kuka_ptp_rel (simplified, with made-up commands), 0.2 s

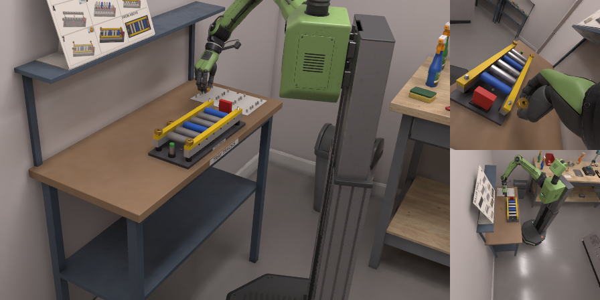R joints -54 114 88 42 59, 407 -409 117, 1 4 -100, 40 92 4, 21, tips 15 27 124, 23 64 126, 7 63 126, -10 43 56. Torso joints 790. Base. Camera 129 1562 964, 8 -87 -49, -99 -13 5

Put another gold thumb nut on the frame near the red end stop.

PTP_REL {A1 -0.70, A2 0.24, A3 0.60, A4 -1.17, A5 -1.00}
GRIP(6.0)
